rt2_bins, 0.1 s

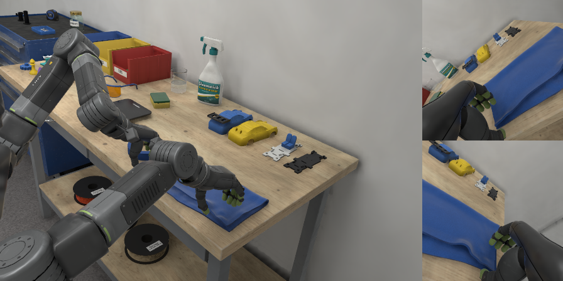R 669 75 54, 13 11 -99, 76 63 17, 46, tips 15 16 124, 21 77 125, 4 78 125, -13 78 121, -28 80 109. L 480 226 54, 9 10 -99, -68 -73 -13, 47, tips 15 -16 125, 21 -78 125, 4 -78 125, -13 -78 122, -28 -79 109. Camera 632 -619 595, 1 88 -47, 100 3 8

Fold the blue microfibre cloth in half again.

0 128 127 129 128 128 128 111 128 124 128 128 132 128 128 132 128 128 132 128 128 132 128 128 129 129 128 128 126 139 128 126 128 128 129 128 128 128 128 128 128 128 128 128 128
